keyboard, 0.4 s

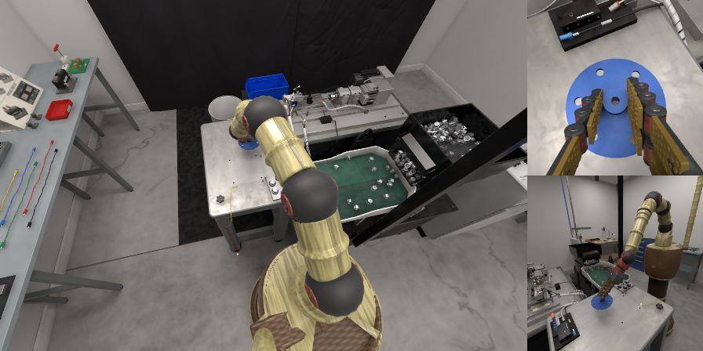R -81 911 819, 10 81 58, 99 0 -17, 29. Base. Camera 1038, 0 85 53, 100 0 0

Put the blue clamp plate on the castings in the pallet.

> d67 f1 s65 q1 x29
